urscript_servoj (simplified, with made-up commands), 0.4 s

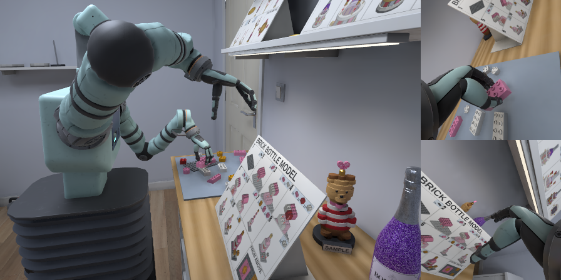R joints 121 87 -81 135 -148 123 -141, 413 -265 383, 16 -27 -95, 93 -27 23, 81, tips 13 -10 103, 18 89 104, 3 89 105. L joints 21 25 -12 130 78 -116 39, 403 142 95, 1 -2 -100, -75 67 -2, 22, tips 12 -21 105, 18 -56 106, 3 -56 106. Torso joints 273. Base. Camera 228 -883 504, 19 94 -29, 98 -20 -2
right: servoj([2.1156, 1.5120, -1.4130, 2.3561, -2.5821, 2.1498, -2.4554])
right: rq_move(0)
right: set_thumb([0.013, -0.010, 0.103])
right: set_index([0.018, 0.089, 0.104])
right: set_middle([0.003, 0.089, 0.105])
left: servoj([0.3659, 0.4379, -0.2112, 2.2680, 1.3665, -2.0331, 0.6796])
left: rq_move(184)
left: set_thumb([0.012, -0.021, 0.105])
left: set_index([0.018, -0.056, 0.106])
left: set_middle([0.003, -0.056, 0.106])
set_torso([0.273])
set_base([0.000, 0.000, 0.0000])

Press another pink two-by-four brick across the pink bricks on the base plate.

left: servoj([0.3514, 0.5729, 0.0052, 2.0800, 1.6690, -1.9574, 0.2614])
left: rq_move(196)
left: set_thumb([0.013, -0.023, 0.105])
left: set_index([0.018, -0.054, 0.105])
left: set_middle([0.003, -0.055, 0.105])
